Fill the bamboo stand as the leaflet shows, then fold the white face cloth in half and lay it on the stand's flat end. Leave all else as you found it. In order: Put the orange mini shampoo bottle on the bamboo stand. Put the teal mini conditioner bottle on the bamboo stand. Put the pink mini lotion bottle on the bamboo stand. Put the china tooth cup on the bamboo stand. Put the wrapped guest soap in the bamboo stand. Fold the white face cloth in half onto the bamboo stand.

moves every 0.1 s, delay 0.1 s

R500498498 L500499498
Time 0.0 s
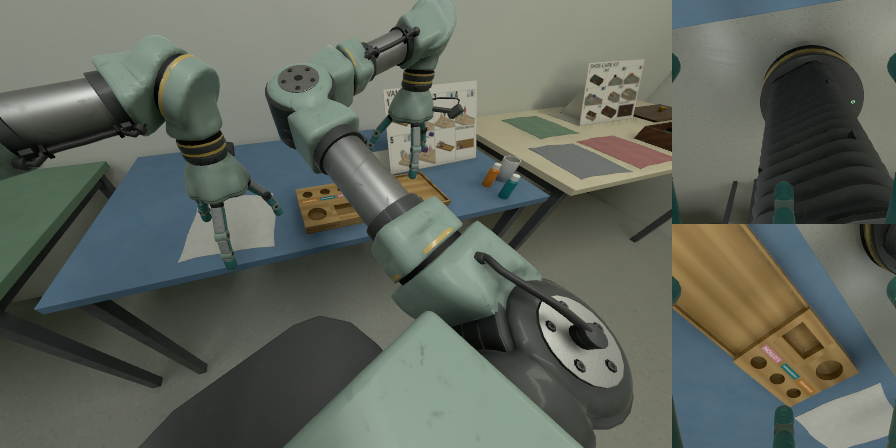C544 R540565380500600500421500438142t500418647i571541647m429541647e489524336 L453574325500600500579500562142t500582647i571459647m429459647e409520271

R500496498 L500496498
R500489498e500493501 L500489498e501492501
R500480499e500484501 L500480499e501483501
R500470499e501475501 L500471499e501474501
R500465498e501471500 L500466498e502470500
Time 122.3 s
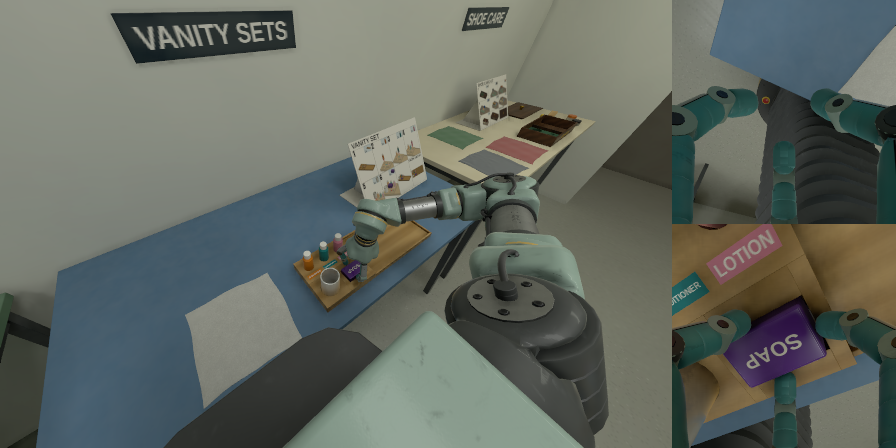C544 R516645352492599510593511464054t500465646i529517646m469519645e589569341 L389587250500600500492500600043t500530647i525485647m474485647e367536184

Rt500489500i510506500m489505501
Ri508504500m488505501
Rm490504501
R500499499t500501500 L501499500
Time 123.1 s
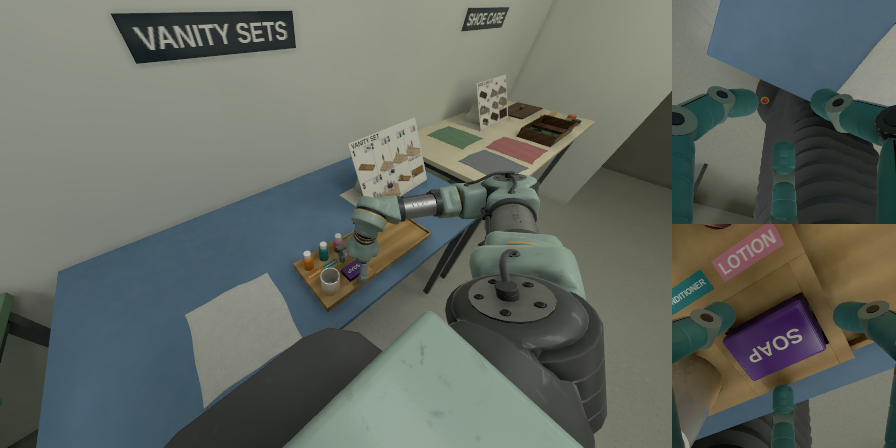C544 R516642352493599510593510464081t500454647i540523646m453526647e589569342 L390588251500600500492500600043t500530647i525485647m474485647e367536185

R475453488497502498500m507497499 L518526532
R459460481497502498500m506497500 L521530537
R445473475497501497500 L523533540
R438483472497502497500 L523534541
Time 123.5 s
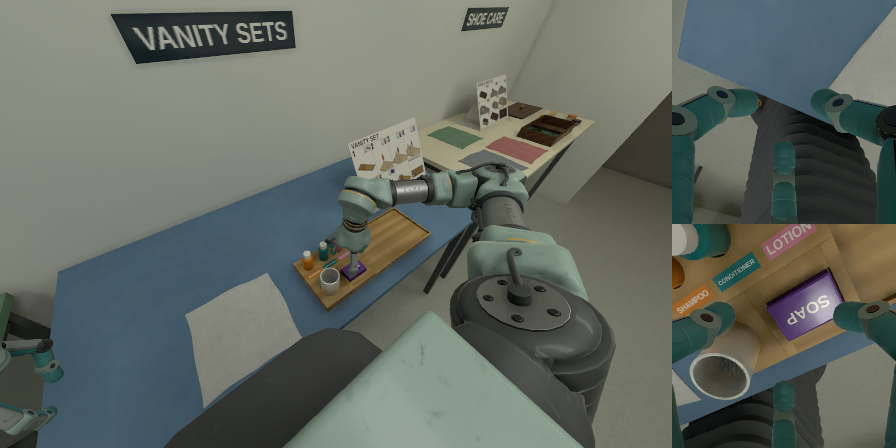C544 R507628348495600507592508462077t500454646i540523646m459523646e582566346 L396597262500600499492501600043t500530647i525485647m474485647e365540198

R436490471497502497500 L524535541
R435493469497502498500 L524534542
R436494469497501498500 L524534541
R436494469498501499500 L524533540
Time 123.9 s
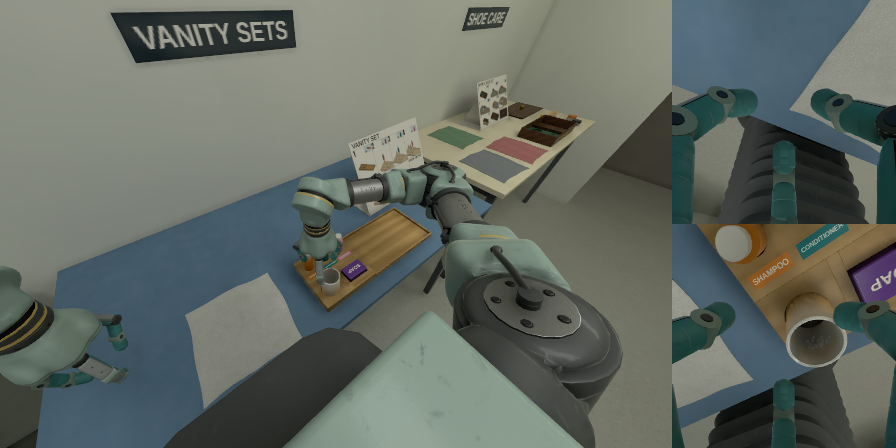C544 R486625338498600504591503460076t500454646i540523646m460523647e558570353 L404609277500600499492501600043t500530647i525485647m474485647e367546215

R438494471498501499500 L522530537
R443494473498502499500 L520527533
R456495479498501499500 L516520525
R470496485 L511514517
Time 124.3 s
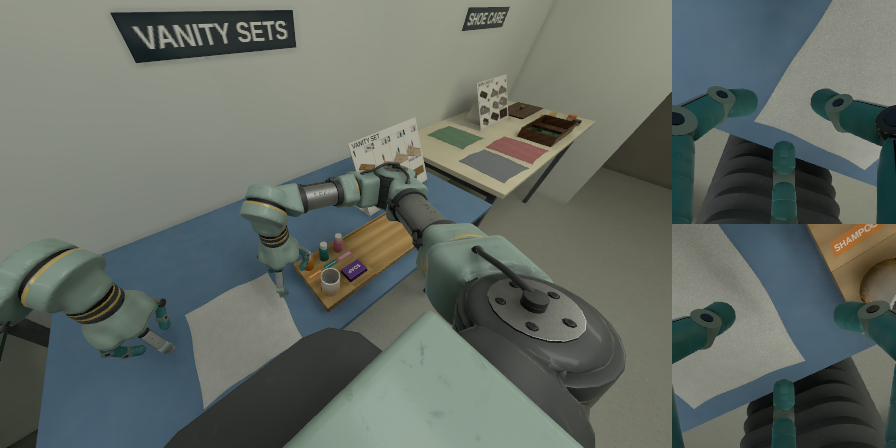C544 R466623329500600501591500458076t500454646i540523646m460523647e533571354 L411619289500600499492501600043t500530647i525485647m474485647e371553230

R484497491499500500500 L507507509
hold
L502500501
hold
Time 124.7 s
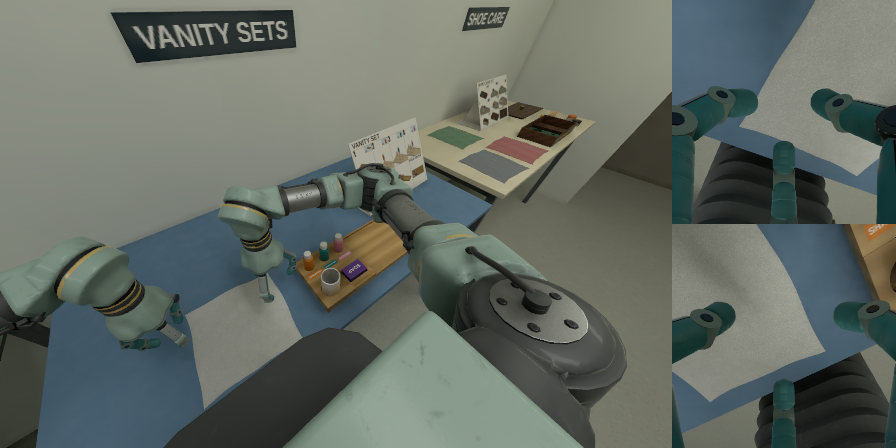C544 R460622326501600500591499458076t500454646i540523646m460523647e524571353 L413622293500600500492500600043t500530647i525485647m474485647e373556236

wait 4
L501498499
hold
L501498500
hold
hold
hold
R501504499t500504500i496498500m504498500 L501504499
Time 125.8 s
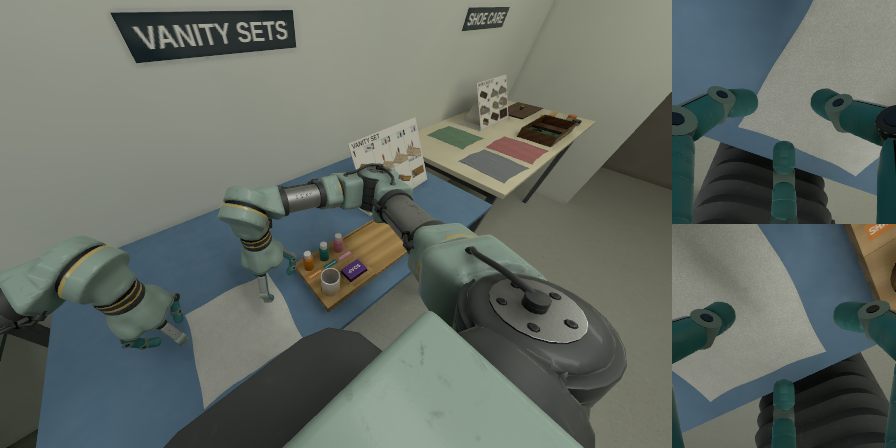C544 R460623326500600500591500458076t500454646i540523646m460523647e524571353 L413622293500600500492500600043t500530647i525485647m474485647e373556236

R501511499t500512500i490494500m511494500 L501510499
R501524500t500512500 L502523499
R501535500t500512500i490494500m511494500 L502535499
R501546500500501500500t500502500i498499500m503498499 L502547499501499499500
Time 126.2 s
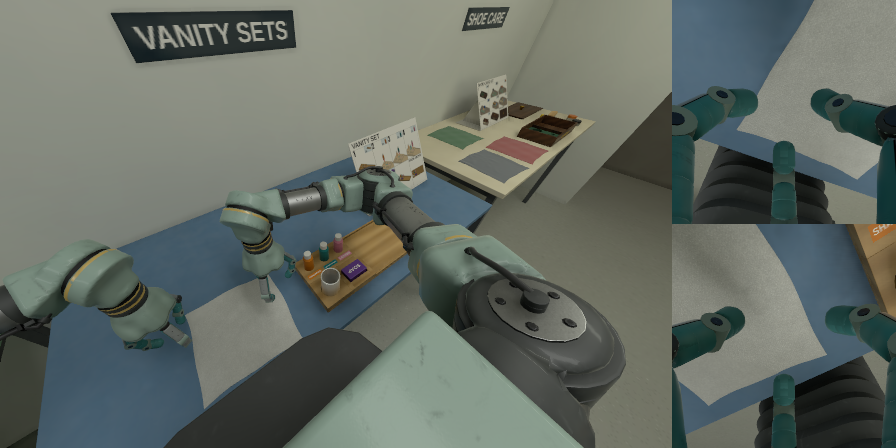C544 R460626326500600500591500458059t500463647i533519646m468519647e524573353 L413625293500600500492500600043t500530647i525485647m474485647e373558236

R501552500t500507498i492495498m509495497 L501553500
R501551499t500501500i499499500m501499500 L501551500
R502545499501500501500t500506498i493496498m507496498e503522492 L501545500
R501533499t500500501i500500501m499501501e502514495 L501534499
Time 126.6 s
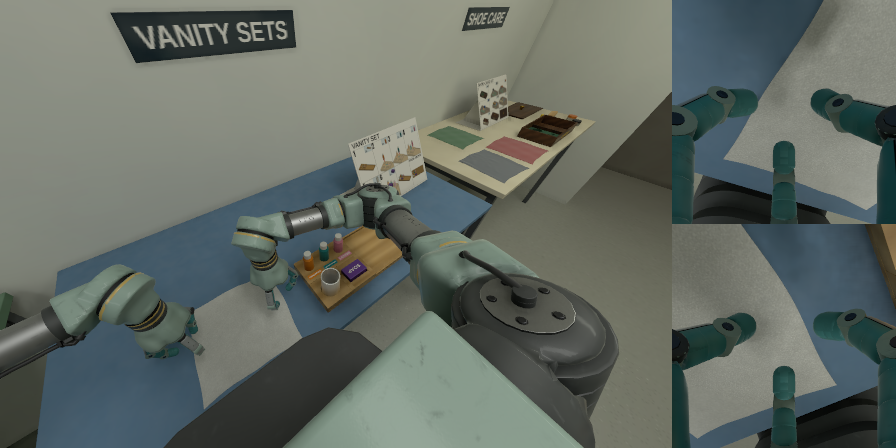C544 R460642326501600500590499457043t500470646i526515645m475514645e526583349 L413642293501600500491500600043t500530647i525485647m474485647e375569236

R501523500t500503499i496498499m504498499 L501523499
R501512499t500507498i491495497m509495497 L501512499
R501505499t500499501i501501501m498501501
Ri503502502
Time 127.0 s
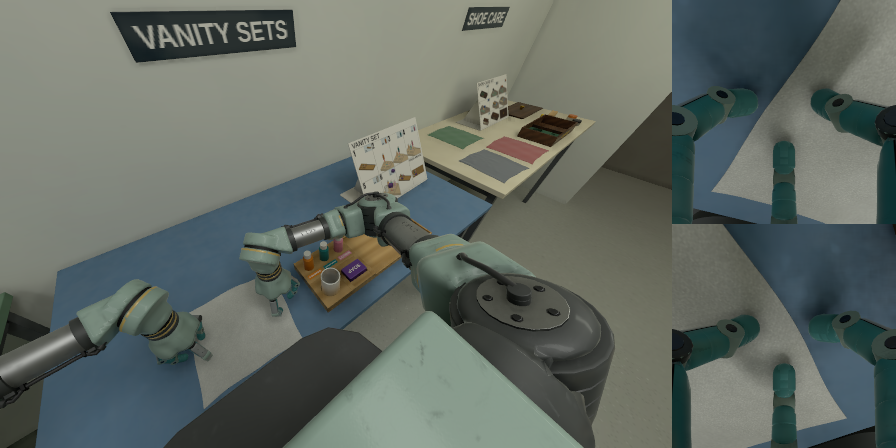C544 R460652326500600500590500457036t500473645i523513645m478513645e526587348 L413652293501600500491500600043t500530647i525485647m474485647e377575236

hold
hold
Rt500499500
R501499499 L501500499
R501501499m498501501 L501501499
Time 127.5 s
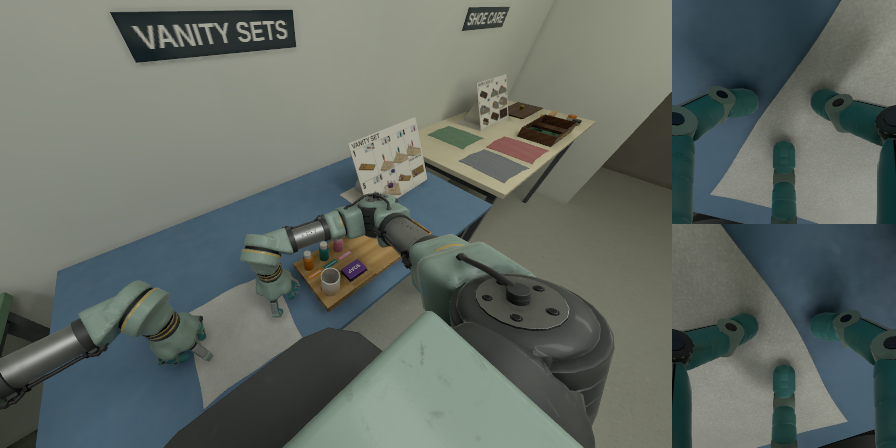C544 R460652326500600500590500457042t500471647i526515647m475515646e527587348 L413652293501600501491499600043t500530647i525485647m474485647e377575236

L501502499
R501502499 L500503499
R501503499
Rm497501501 Lm499500500
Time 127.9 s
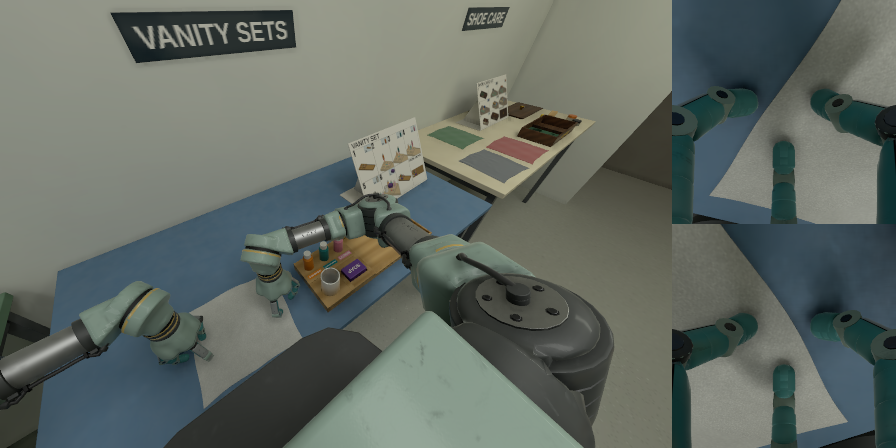C544 R460653326500600500590500457042t500470647i526515647m475514646e526587348 L413652294501600501491499600043t500530647i525485647m475485646e377576236

Rt500499500 Li501500500
Rm497502501
Lm499500501
Rm496502501
R500502499t500503500i497498500m501499501 L501503499t500496500i497502500m502502501
R499502498t500504500i496498500m502499501 L502503499t500495500m503502500
R498502497m503498501 L503502500i496502500m504503500
R497502497t500504500i496497500m503498501 L504502501t500495500i496502500
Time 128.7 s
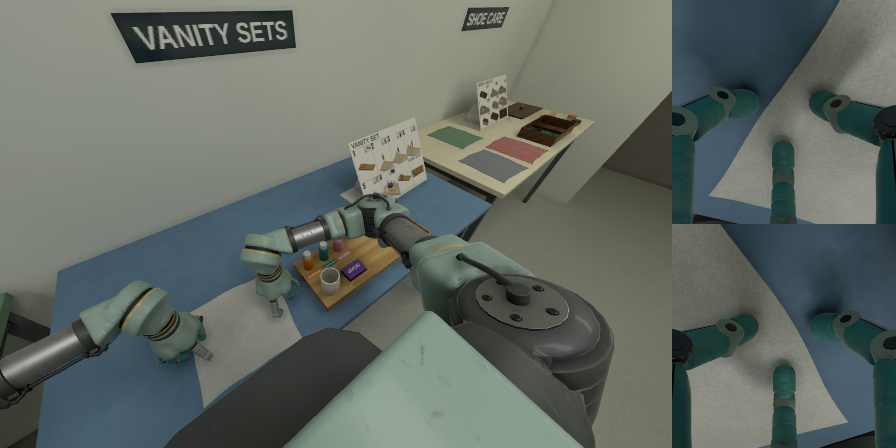C544 R460653326500600500590500457040t500472646i525514647m476515646e526587348 L413652294501600501491499600040t500528647i524486646m475485646e376576236

R497501497t500504500i496497500m503497500 L504502501t500495500i496502500m503503500
R497501497t500504500i496497500 L505502502t500495500i496502500m503503500
R496502497t500504500i496498500m502495500 L505502501t500495500i496503500m503503500
R496501496t500504501i496498500 L505502501t500496500i496503500
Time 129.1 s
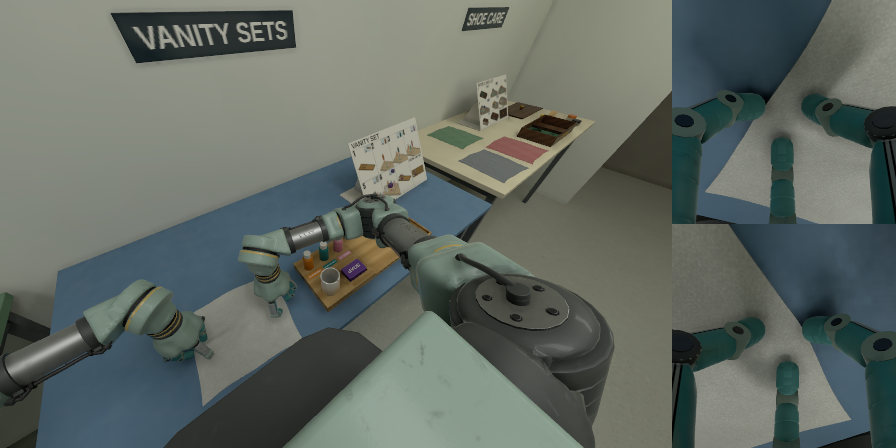C544 R459653326500600500590500457031t500477646i520511647m480515646e525587348 L414652295501600501491499600030t500522646i520488646m479486646e377576237

R496501496t500504501i496498500m502496501 L505502501t500496500m502503500
Rt500504501i495497500m502497501 Lt500496500i496502500m502503500
R499502497t500505500i495497500m503497501 Lt500496500i496502500
Rt500505500i495497500m503497500 Lt500496501i496503500m502503501
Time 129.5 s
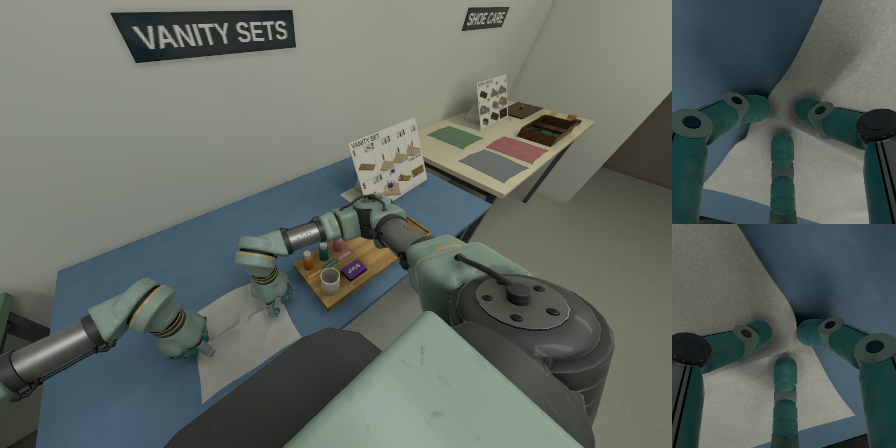C544 R457652325500600501590500457022t500482647i516509647m483511646e524587347 L415653296500600501491499600022t500517646i517490647m483489646e378576238

Rt500506500i495497500m503496500 Lt500496500i495503500m503502501
R501502499t500505500i495497500m503496500 L502502499t500495500
Ri495497500m503496500 L502502498499500500500t500500499i495503500m504503500
R502502499t500500499i494497499m504497500 Lt500501500i495503500m504503500
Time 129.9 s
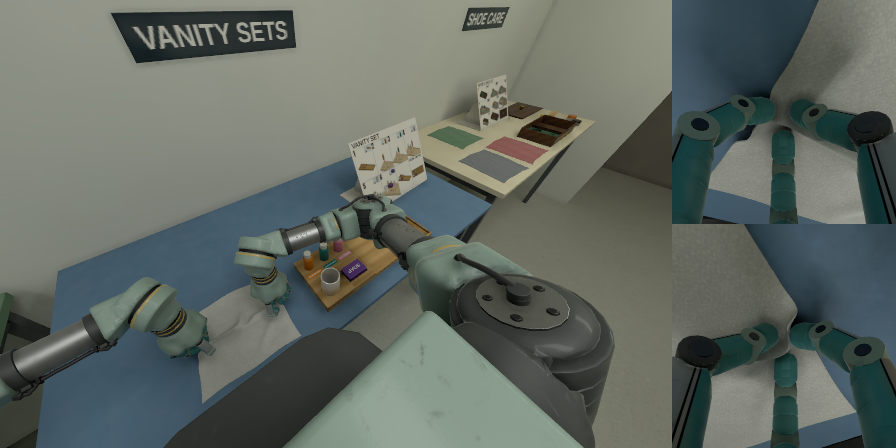C544 R457652325499600501590501457012t500487647i511506647m486509647e523587348 L416652296501600501491499600015t500513647i513492647m485490647e378576238

Ri494497499m504497500 Li494503499m505503500
Ri493497499m505497500 Li494503499m505503499
Rt500499500m501500500 Li494503499m505503500
Ri493497499 L499502500i495503500m500501500
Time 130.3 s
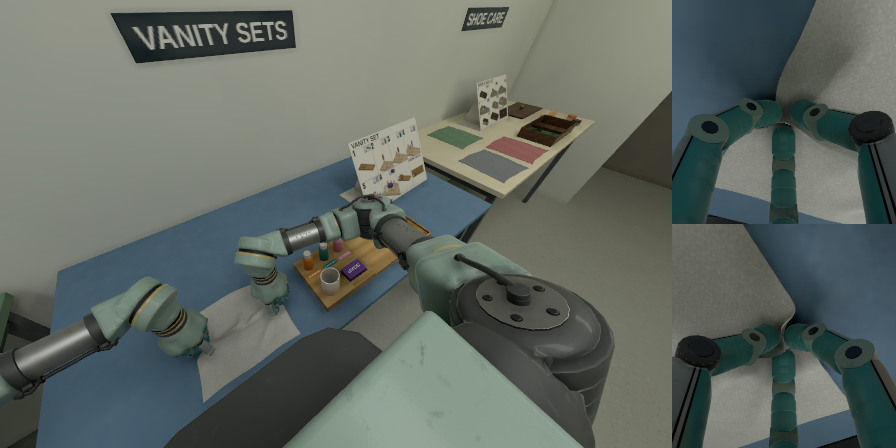C544 R457652325500600500590500457007t500487646i509504648m488506647e523587348 L416652296501600500491500600009t500514647i509495647m488493647e378576239

Ri492497498 Li494503499m499500500
Rt500504498i491496495m508496496 Li494504499
Rt500509496i486492490m515492492 Li494504499
Rt500513494i481489486m519490489 Lt500496498i494504496m506503497
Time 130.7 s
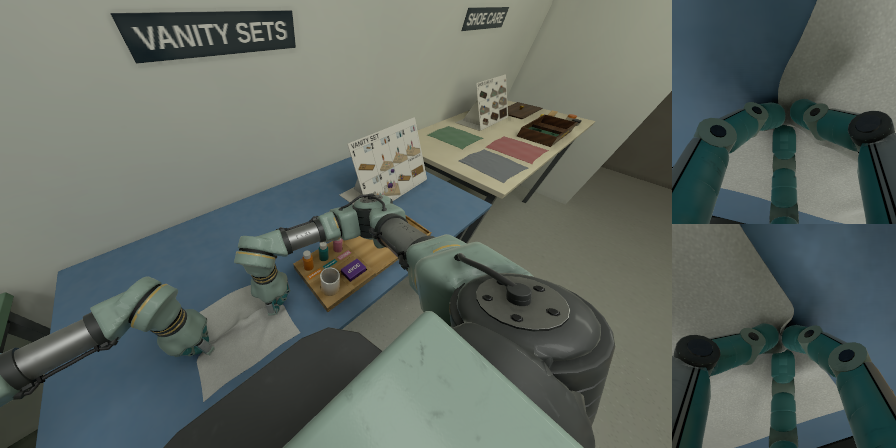C544 R457652325500600501590500457006t500487646i506503649m488506647e523587348 L416652296500600500491500600007t500514647i506496648m488493647e378576239

Lt500491496i489508492m512506494
L502502500t500487493i484511487m518510489
Li484510488
hold
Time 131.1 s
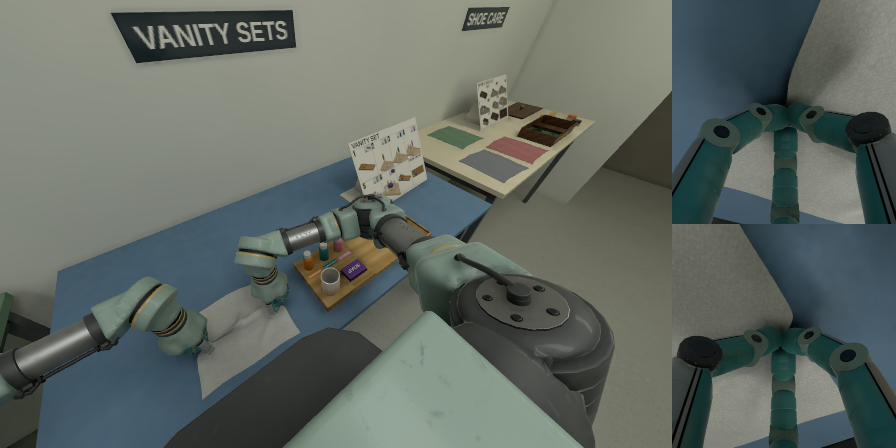C544 R457652325500600501590500457001t500489645i505503647m492504645e523587347 L416653295500600500491500600001t500510645i504499646m489496646e378576239

hold
R500496498 L501495499
R500490499 L501490499
R500482499 L500482499
R500473500 L500474500
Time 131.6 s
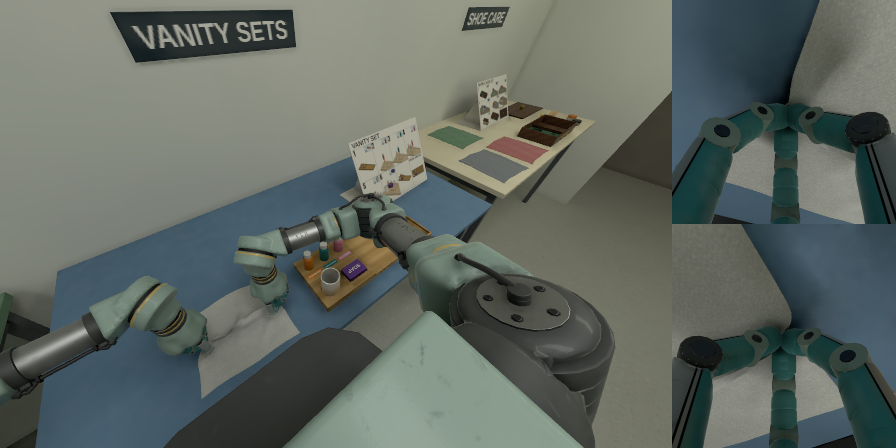C544 R457651324500600500590500457000t500489645i504503647m493504645e523587347 L416651295500600500491500600001t500510645i504500646m490496645e378575238

R500463501 L499464500
R499454502500499500500 L499455501500499500500
R498449503 L498449502
R497446505500498500500 L497447503
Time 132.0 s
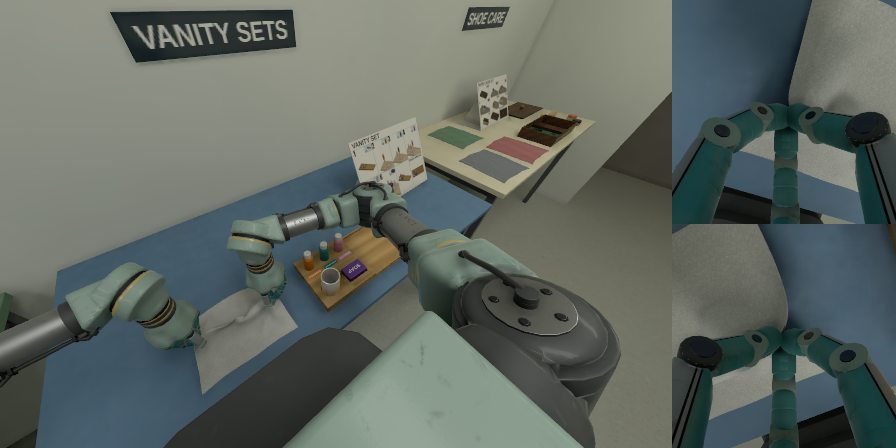C544 R457639325500600501591501458000t500489645i504503647m493504645e523580350 L416639296500600500490500600001t500510645i504500646m490496645e376569239

R495445508 L495446506500499500500
R493445512500498500500 L492446508500498500500
R488447518 L488446514
R483448524500498500500 L483447519500498500500
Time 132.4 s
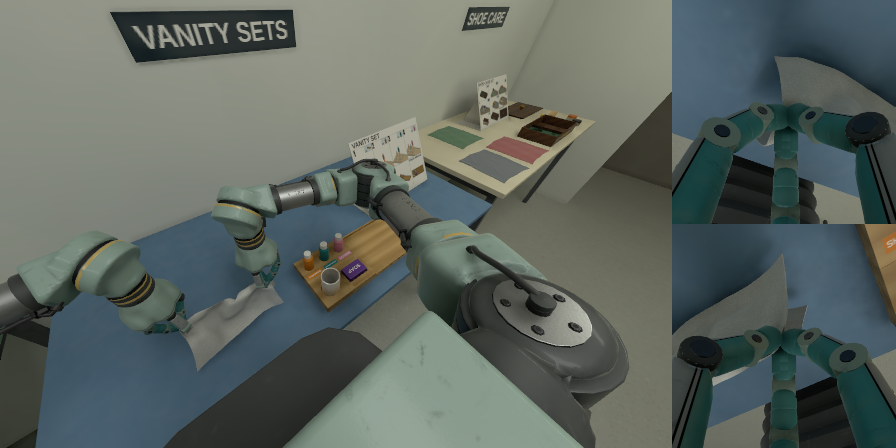C544 R455621328500600501591501459000t500489645i504503647m493504645e521568353 L413622298500600501489499599001t500510645i504500646m490496645e375557239

R478451532 L477450526500498500500
R474455537500498500500 L473453531
R473460539 L472457533500498500500
R475464537500498500500e479474494 L473462531
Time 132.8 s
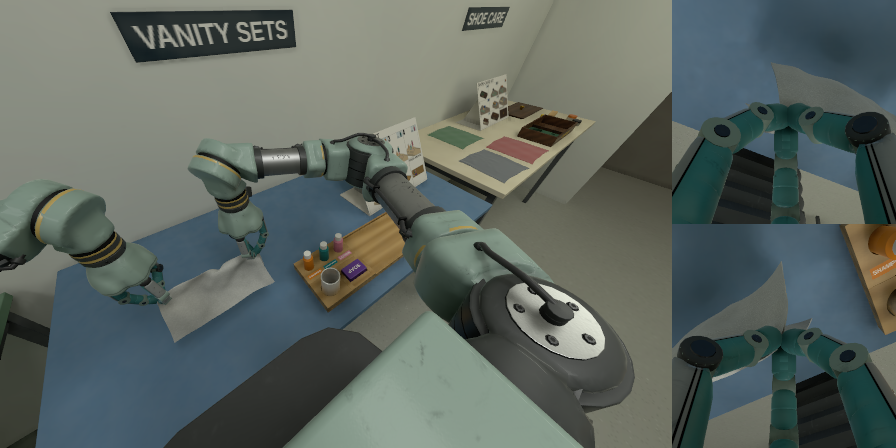C544 R447606339500600500592500461000t500489645i504503647m493504645e517555354 L405605307501600500487500599001t500510645i504500646m490496645e376546242

R481472529 L479471523
R487480520 L485479515500499500500
R493489510 L493488508
hold
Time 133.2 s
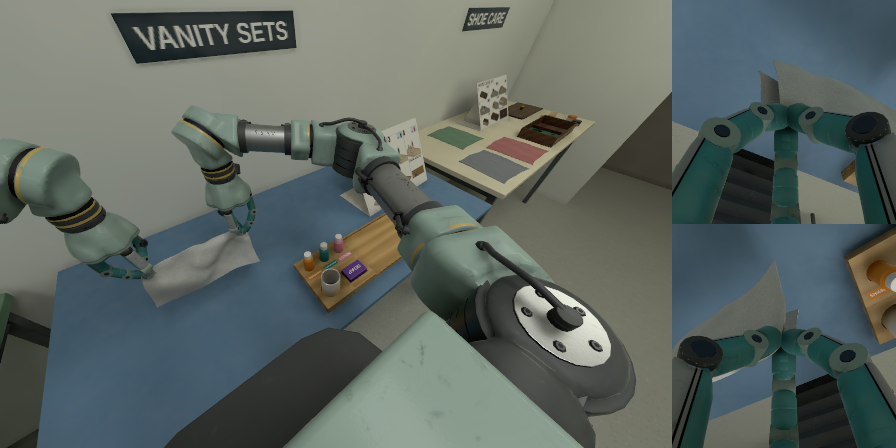C544 R441598349500600500593500463000t500489645i504503647m493504645e511548352 L398597314501600500485500599000t500510645i504500646m490496645e379539246

hold
hold
hold
R502499500 L500499498
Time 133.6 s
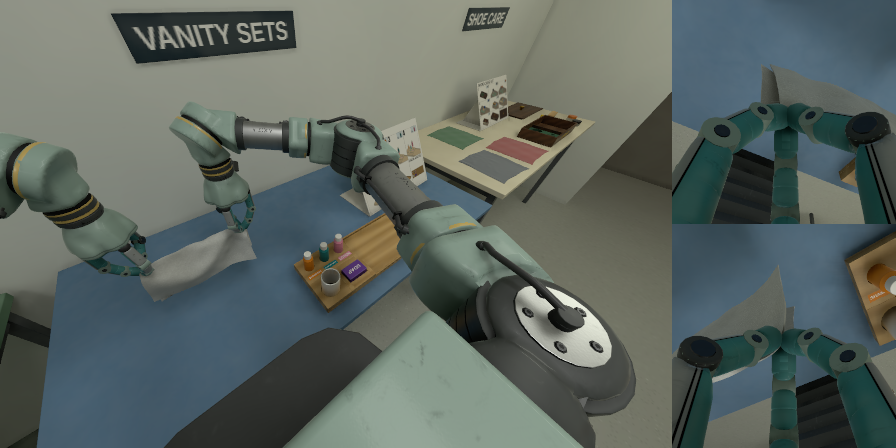C544 R440597349500600500593500463000t500489645i504503647m493504645e510547351 L398596315501600500485500599000t500510645i504500646m490496645e380538247

R503499501 L499499497
R504499502 L498499496
R504499501 L497499496
hold
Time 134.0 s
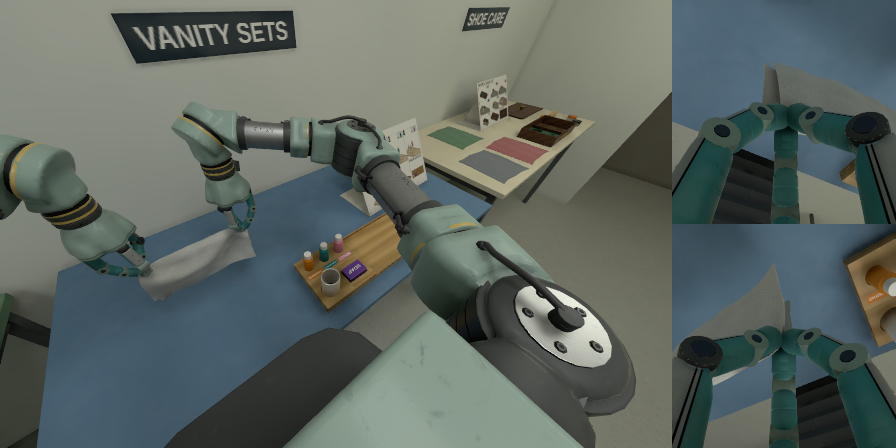C544 R441597350500600500593500463000t500489645i504503647m493504645e511547352 L397596315501600500485500599000t500510645i504500646m490496645e380538246

hold
hold
hold
hold
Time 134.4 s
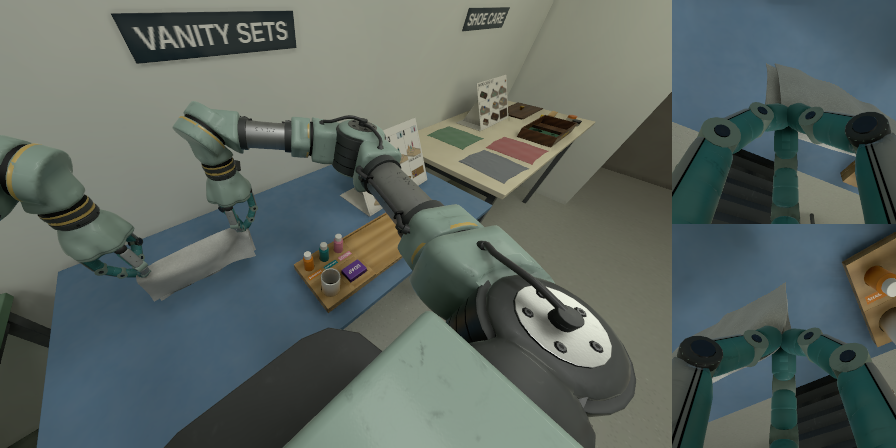C544 R441597350500600500593500463000t500489645i504503647m493504645e511547352 L397596314501600500485500599000t500510645i504500646m490496645e379538246

hold
hold
hold
hold
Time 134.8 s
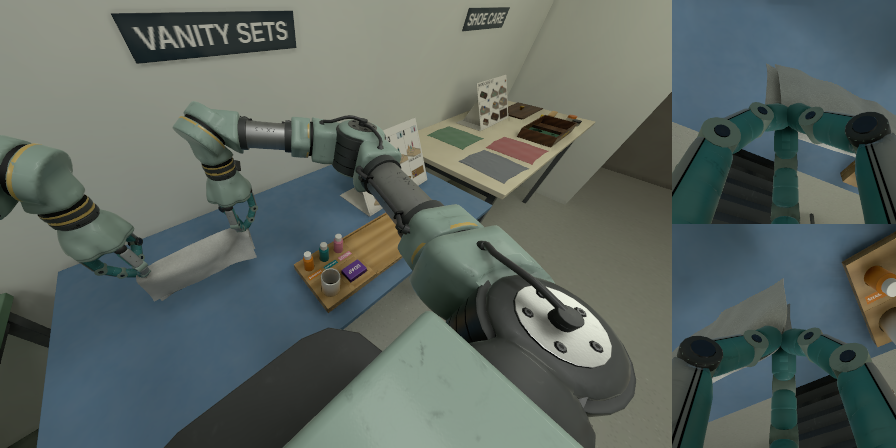C544 R441597350500600500593500463000t500489645i504503647m493504645e511547352 L397596314501600500485500599000t500510645i504500646m490496645e379538246

hold
hold
hold
hold
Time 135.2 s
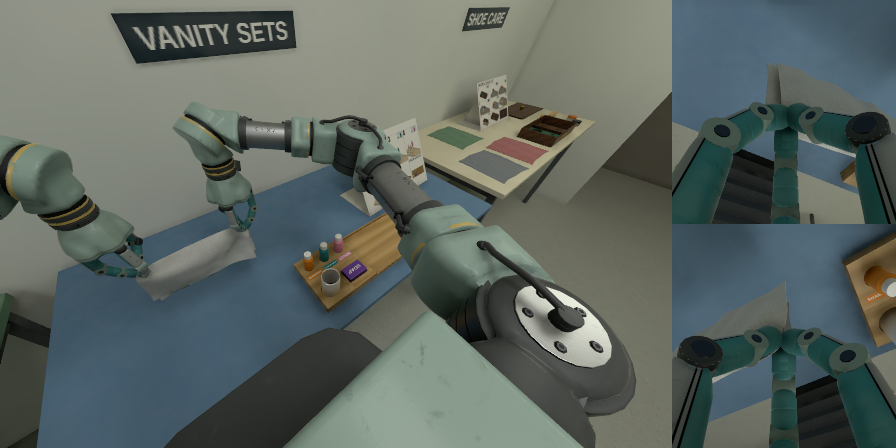C544 R441597350500600500593500463000t500489645i504503647m493504645e511547352 L397596314501600500485500599000t500510645i504500646m490496645e379538246

hold
hold
B500498500
B500492500
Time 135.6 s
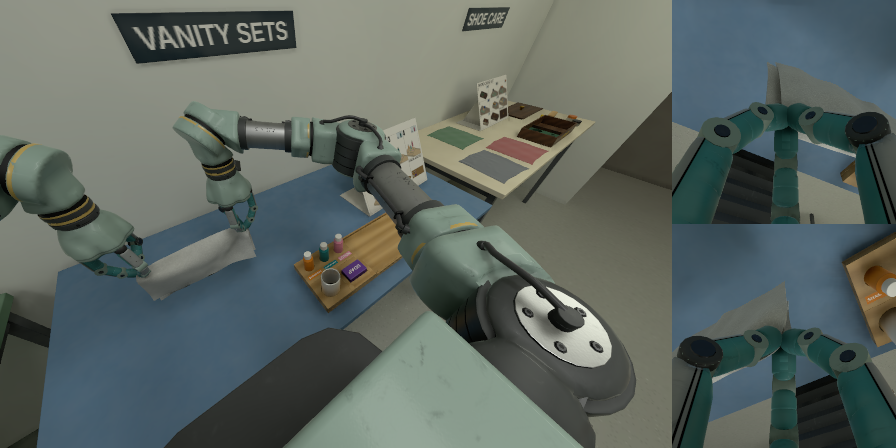C544 R441597350500600500593500463000t500489645i504503647m493504645e511547352 L397596314501600500485500599000t500510645i504500646m490496645e379538246

B500484500
B500477500
B500470500
B500463500
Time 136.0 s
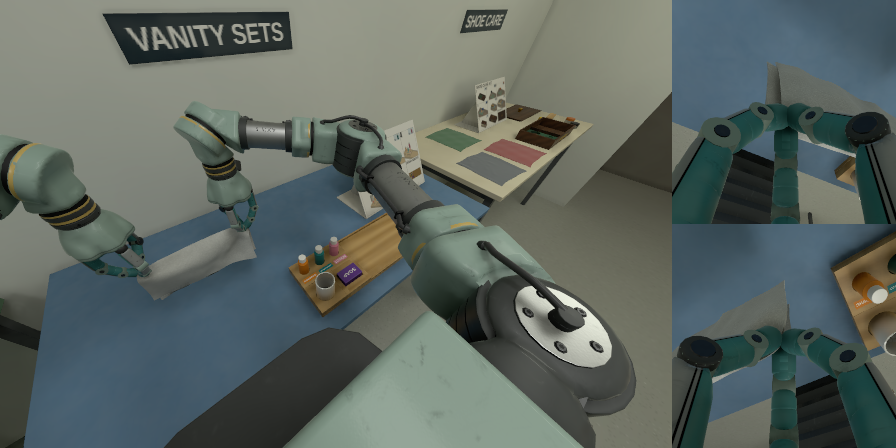C544 R442597351500600501593500463000t500489645i504503647m493504645e511547352 L397596315501600500485500599000t500510645i504500646m490496645e379538246

B501456500
B501450500
R502499500 B500446500
B500441500
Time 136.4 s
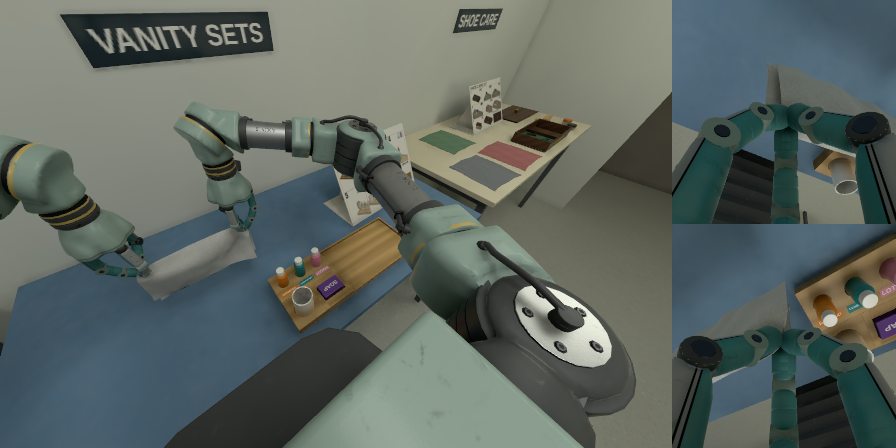C544 R441597350500600500593500463000t500489645i504503647m493504645e510547350 L397596315501600500485500599000t500510645i504500646m490496645e378538244

B501437500
B501434500
B500432500
B500430500
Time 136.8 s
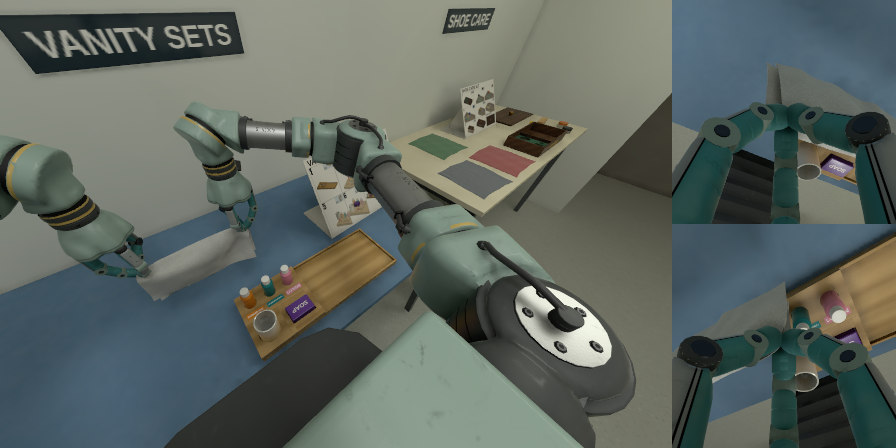C544 R441597350500600500593500463000t500489645i504503647m493504645e509547350 L397596314501600500485500599000t500510645i504500646m490496645e377538244

B500430500
B501430499
B501431499
B501433500
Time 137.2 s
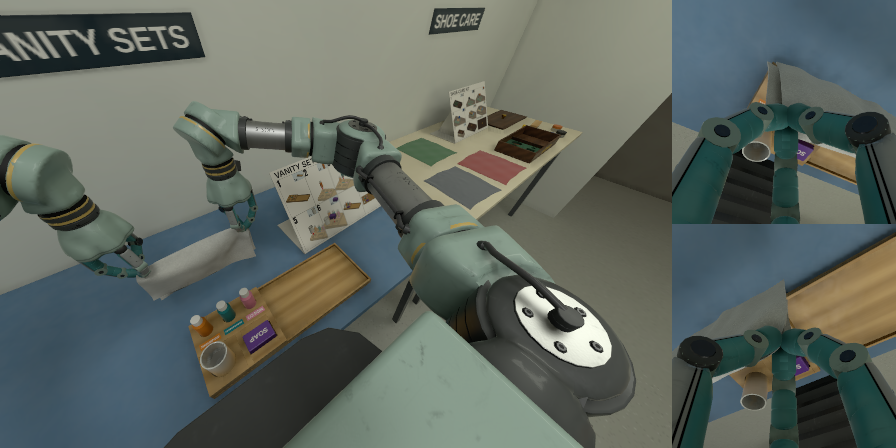C544 R441597350500600500593500463000t500489645i504503647m493504645e508547349 L397596314501600500485500599000t500510645i504500646m490496645e376538243

B500436500
B500439500
B500443500
B501447500
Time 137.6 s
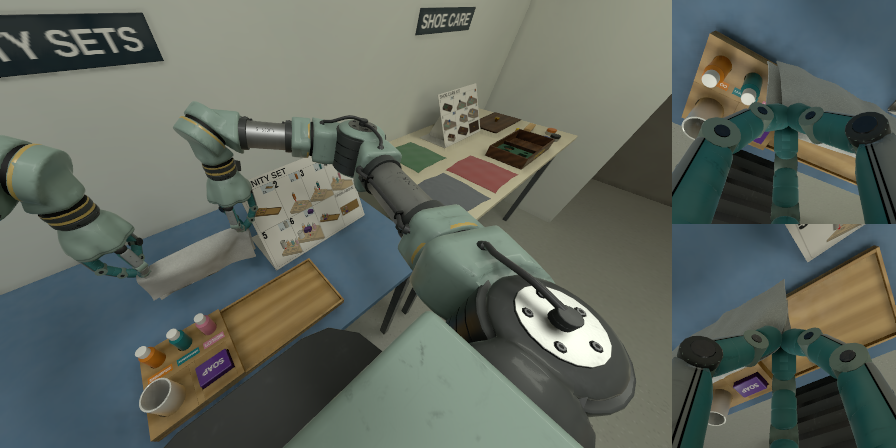C544 R441597350500600500593500463000t500489645i504503647m493504645e509547349 L397596314501600500485500599000t500510645i504500646m490496645e376538243

B500453500
B500459500
B500466500
B501473500
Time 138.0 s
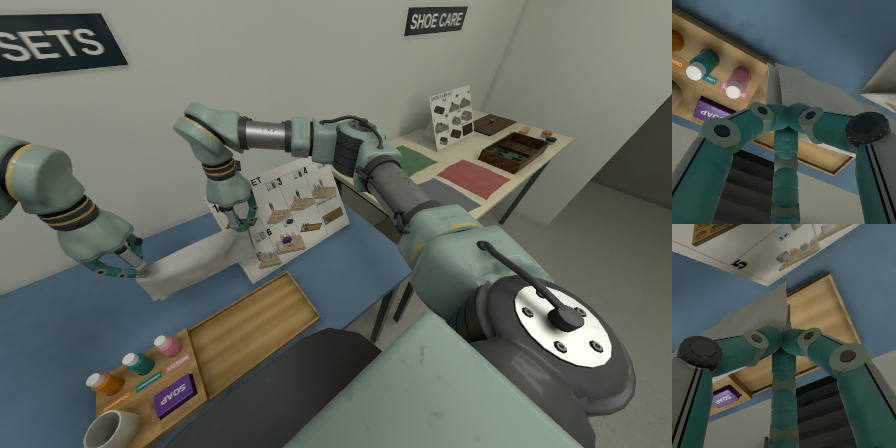C544 R441597350500600500593500463000t500489645i504503647m493504645e509547350 L396596314501600500485500599000t500510645i504500646m490496645e377538244

B500480500
B500488500
B500495500
hold
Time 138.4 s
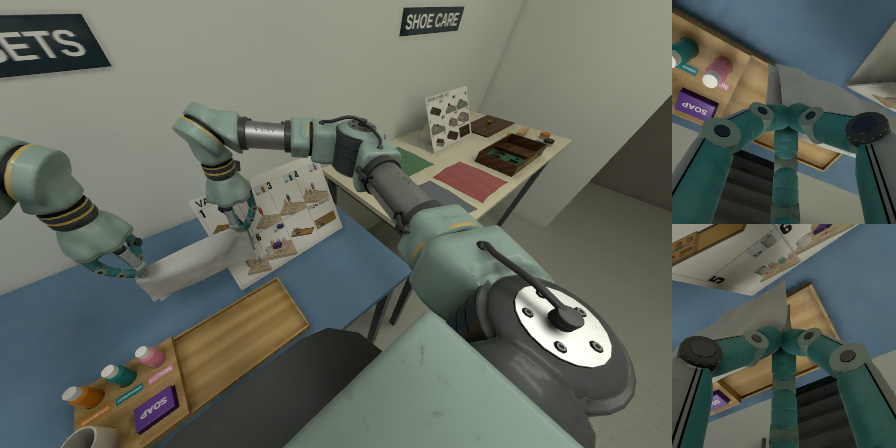C545 R441597350500600500593500463000t500489645i504503647m493504645e510547351 L396596314501600500485500599000t500510645i504500646m490496645e378538244

hold
hold
hold
hold
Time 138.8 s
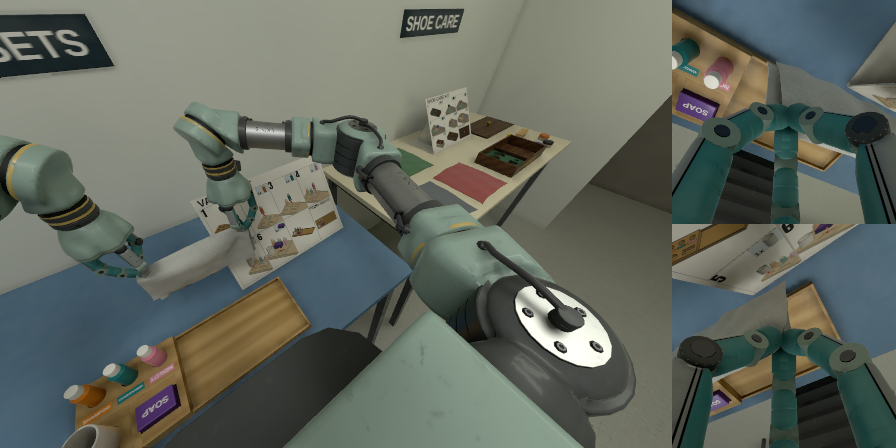C544 R441597350500600500593500463000t500489645i504503647m493504645e512547352 L397596314501600500485500599000t500510645i504500646m490496645e380538246

hold
hold
hold
hold
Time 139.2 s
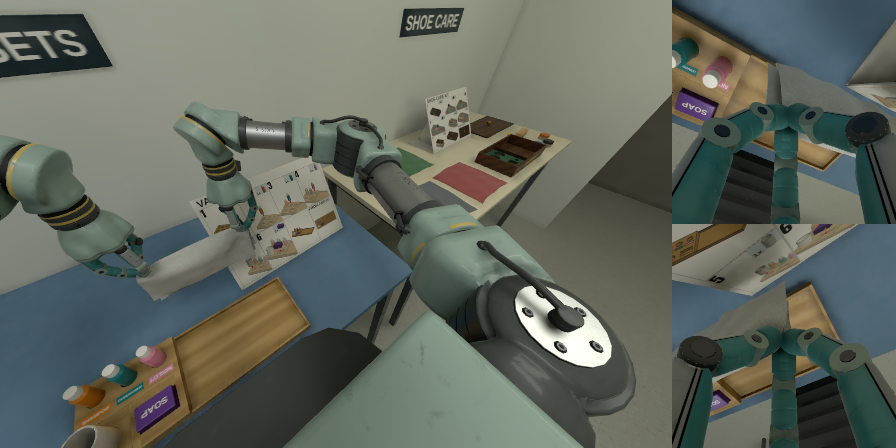C544 R441597350500600500593500463000t500489645i504503647m493504645e511547352 L397596314501600500485500599000t500510645i504500646m490496645e379538245

R501505499 L501505499
R501514499 L501514499
R501530499 L501531500
R501543499 L501544500
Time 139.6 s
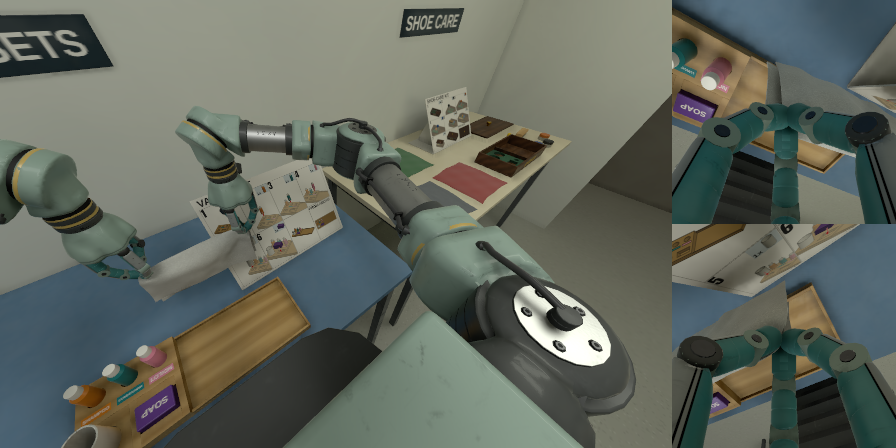C544 R441600350500600500593500463000t500489645i504503647m493504645e511548352 L397599314501600500485500599000t500510645i504500646m490496645e379539246

R505552494 L505553495
R510552487 L510553488
R516545479 L515546480
R520537475 L519538475
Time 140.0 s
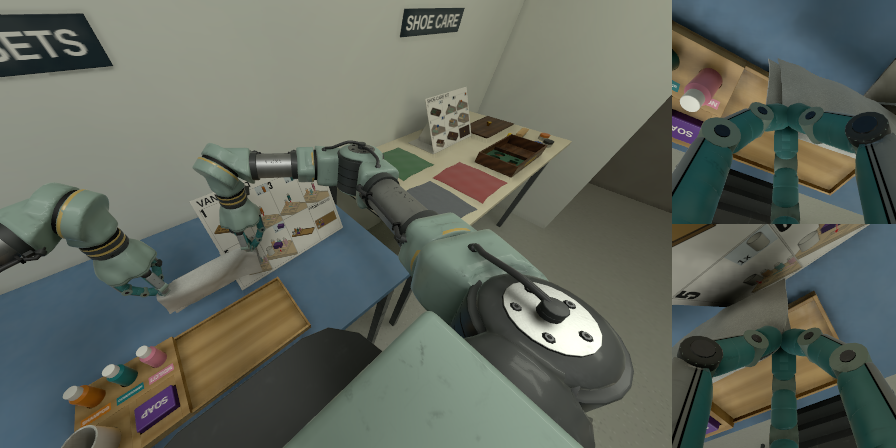C544 R443617348500600500593500463000t500489645i504503647m493504645e513558352 L399616313501600500485500599000t500510645i504500646m490496645e379549245

R521530473 L521531473
R521527473 L521528473
R520525474e513525498 L520525474
R519524475 L519524475
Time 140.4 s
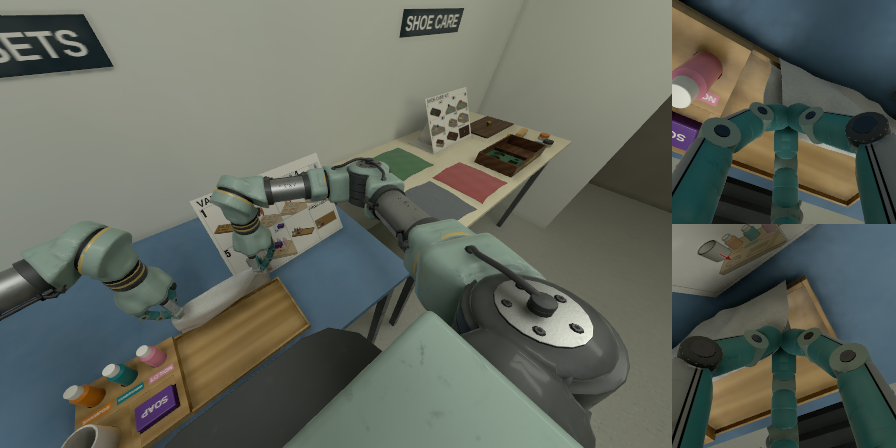C544 R449628340500600501593501463000t500489645i504503647m493504645e518567352 L405627305501600500485500599000t500510645i504500646m490496645e376557241

R519523476 L519523475
R519522476 L519523476
R519522476 L519522475
R519522476 L519522475
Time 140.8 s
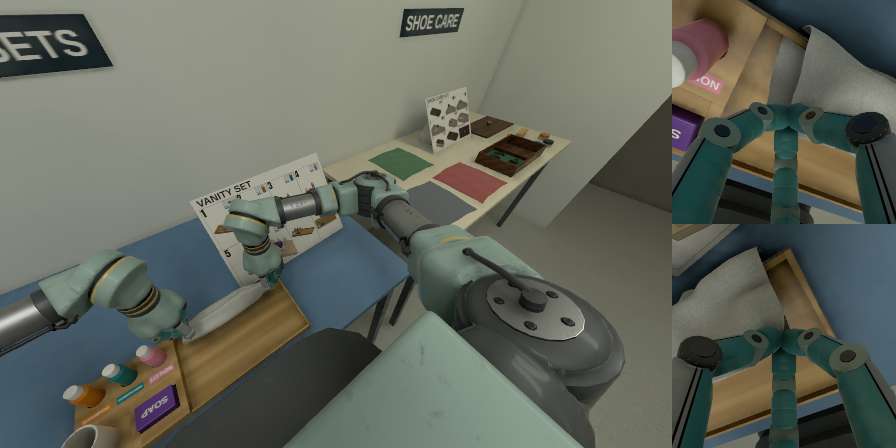C544 R456636332500600500593500463000t500489645i504503647m493504645e523575352 L411636297501600500485500599000t500510645i504500646m490496645e375563238

R519522476 L519522475
R519521476 L519522476
R518519476 L519519477
R518516477 L518516477
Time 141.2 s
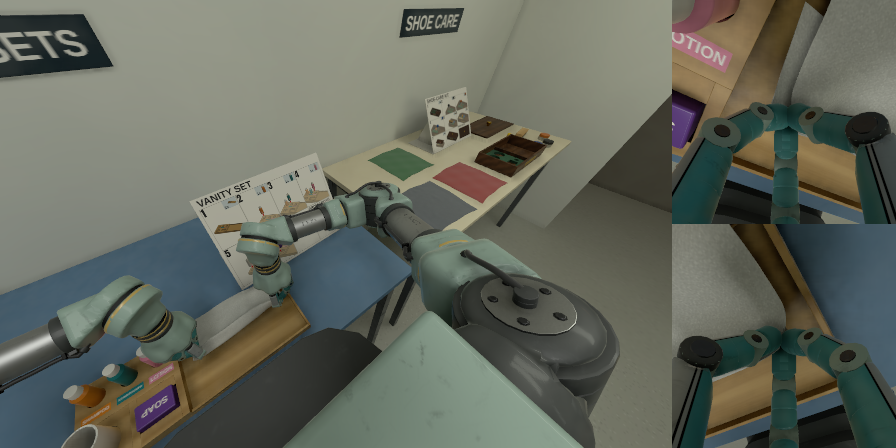C544 R462643324500600500593500463000t500489645i504503647m493504645e527581351 L418643289501600500485500599000t500510645i504500646m490496645e375569235

R517513478 L517513478
R516510480 L516510479
R514507482 L514507482
R512505485 L512505485
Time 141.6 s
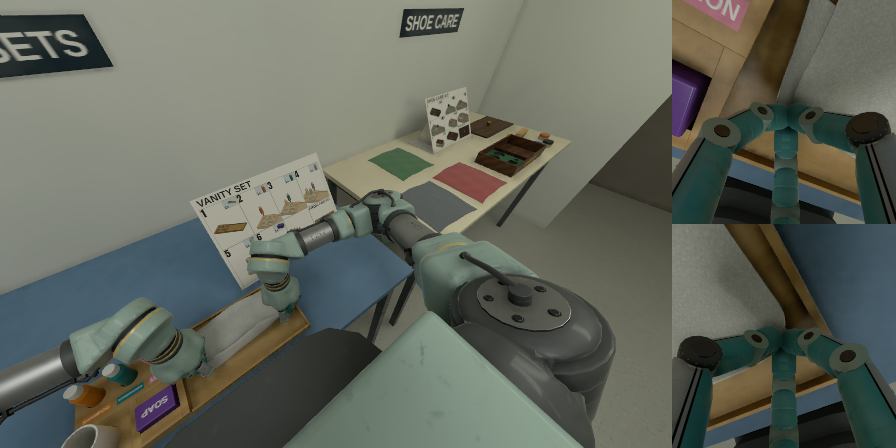C544 R467648317500600500593500463000t500489645i504503647m493504645e529585349 L423648282501600500485500599000t500510645i504500646m490496645e375574233

R508502490 L508503490
hold
hold
hold
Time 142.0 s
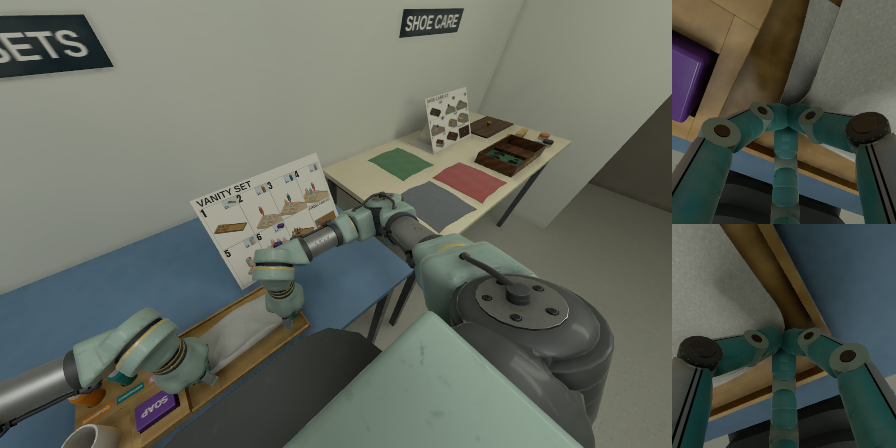C544 R470649314500600500593500463000t500489645i504503647m493504645e531587349 L425649279501600500485500599000t500509645i504500646m490496645e375575232

R501499499
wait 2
Rt500510495i485490489m513492492 Lt500492496i485507490m515507492
Rt500503498i494495494m506497496 Lt500498499i494502495m508503496
Rt500495500i507503498m495503500 Lt500506501i507494499m498497500
Rt500491501i513506500m490506501 Lt500510502i513491500m493494501
Rt500491502i514507501m488507502 Lt500511502i514490501m492494501
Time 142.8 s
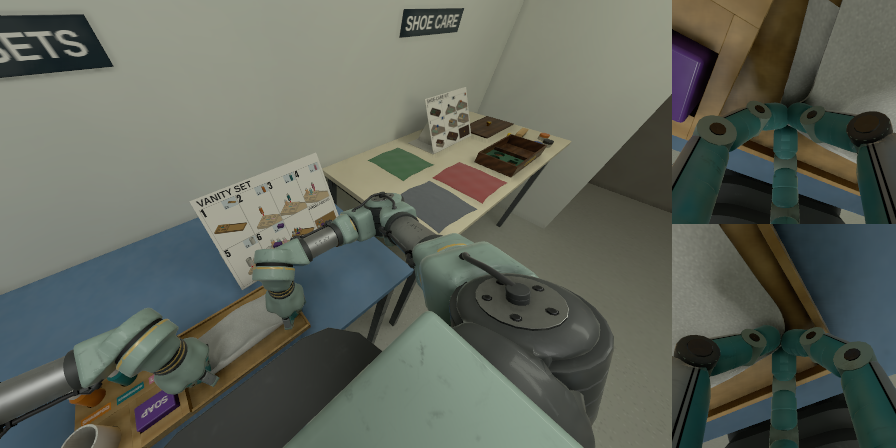C544 R470649314500600500593500463004t500487645i506504645m492505645e531587349 L426649279501600500485500599004t500512645i507498645m490495645e375576232

Rt500494501 Lt500507501i510493501
Ri504502501m497502501 Lt500502500i504497501m497498501
hold
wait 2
R501499499t500501500 L501498499
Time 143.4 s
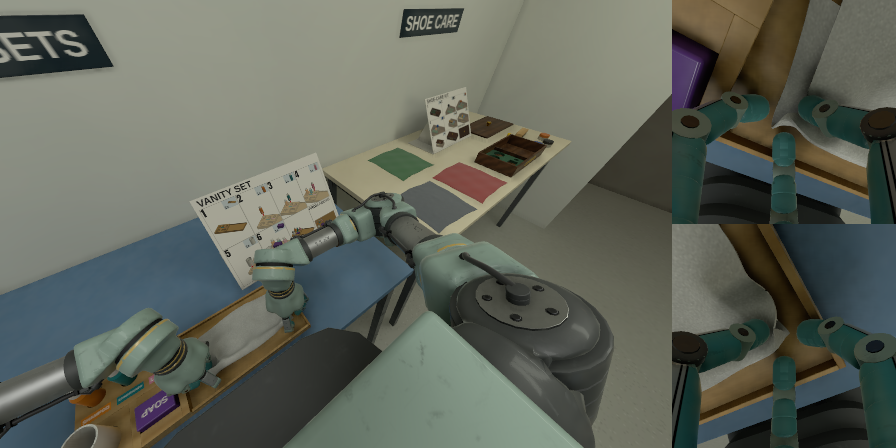C544 R470649314500600500593500463024t500479647i517510647m483510647e531587349 L426649279501600500485500599025t500520646i518490647m482490647e375576232

R502499497i501501500 L502498497
R503499495 L504499496
R504500493i501501500 L505499495
R504499493i501501500 L506499494
R504499493 L506499494
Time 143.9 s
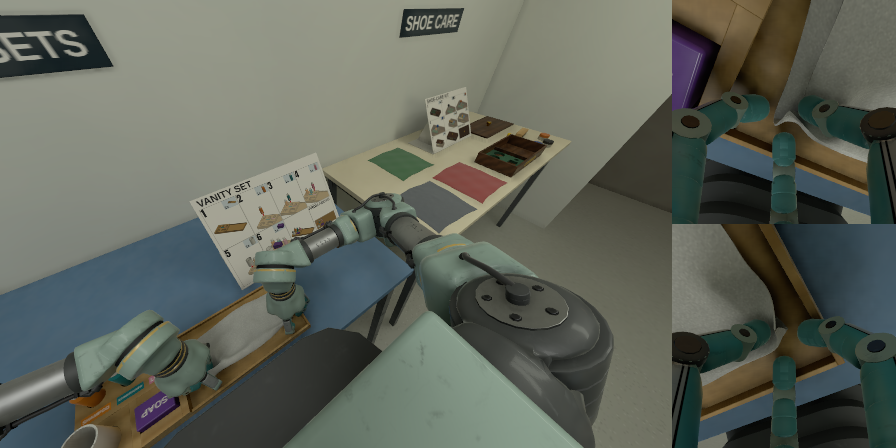C544 R470649313500600500593500463024t500480646i517510646m483510647e531587349 L427649278501600500485500599025t500520646i518490647m482490647e375576232

R504499493i501501500 L506499494
R504499493e498496501 L506499495
R503496494i500499500e497494502 L505496495
R502490496e496490504 L503490497
